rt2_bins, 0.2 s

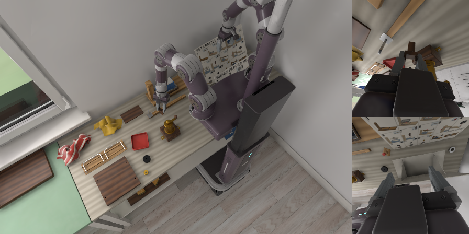R 351 -218 350, 0 0 -100, 0 -100 0, 94. L 344 296 112, -19 28 -94, -82 -57 0, 33. Base. Camera -404 583 1345, 45 -23 -86, -56 -82 -7

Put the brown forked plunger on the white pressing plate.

0 128 128 128 128 128 128 0 151 108 146 127 128 106 197 128 128 128
